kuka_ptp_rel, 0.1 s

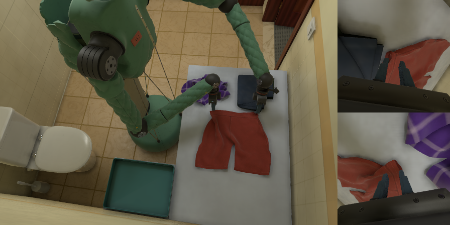R joints 7 11 -46 108 -8 -111 31, 537 -16 62, 17 -31 -94, -17 93 -34, 26. L joints 51 31 -81 81 77 -48 -126, 799 44 58, 10 -49 -87, 17 -85 50, 26. Torso joints 947. Base. Camera 645 -664 1547, -23 33 -92, 94 33 -11

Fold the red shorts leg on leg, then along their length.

R: PTP_REL {A1 0.27, A2 0.25, A3 0.20, A4 0.51, A5 1.19, A6 -0.28, A7 -1.32}
R: GRIP(31.0)
L: PTP_REL {A1 0.43, A2 -0.09, A3 -0.35, A4 0.56, A5 -1.96, A6 -0.93, A7 4.37}
